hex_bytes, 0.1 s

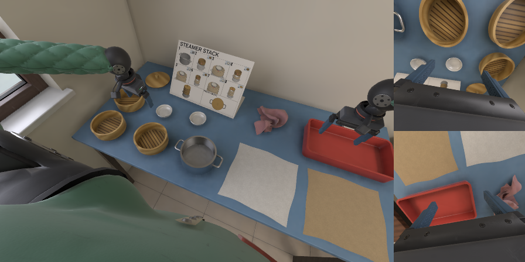R 534 550 358, 0 100 0, -91 0 42, 110. L -249 547 548, 7 99 15, -85 -2 52, 110. Base. Head 25 55. Camera 754, 0 82 57, 100 0 0

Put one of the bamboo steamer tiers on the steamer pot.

80080080080080080000089481282B8078597CF000800800800800800
